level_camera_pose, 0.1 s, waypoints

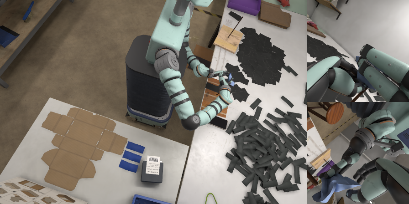R 575 987 648, 79 12 60, -61 0 80, 25, tips 13 20 104, 17 59 105, 4 58 105. L 595 1040 643, 66 14 -74, -75 3 -67, 1, tips 13 -33 103, 18 -46 104, 4 -48 105. Base. Camera 1992, 9 91 41, 100 -10 0
R644747412579512560439500580025t500500500i500500500m500500500 L649760411566514426425503433001t500500500i500500500m500500500 B500500500

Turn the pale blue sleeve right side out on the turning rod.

R644747412579512560439499580015t500505500i500495500m500493500 L649760411566514426425504434000i500500501 B501500500
